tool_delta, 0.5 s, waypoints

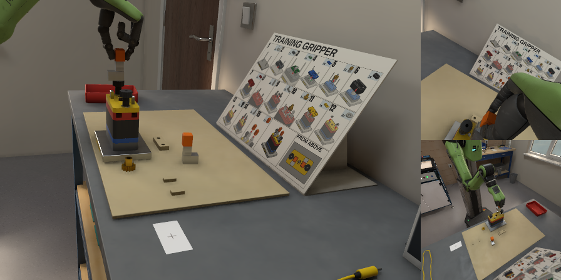R -175 127 791, -4 99 10, 93 0 37, 8, tips 15 29 124, 16 58 126, 7 45 63, -10 43 56. Base. Camera 340, 3 36 93, 100 -9 0

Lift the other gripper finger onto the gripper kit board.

R538556512500500500492t501514496i502486495m500500500r500499500 B500500501
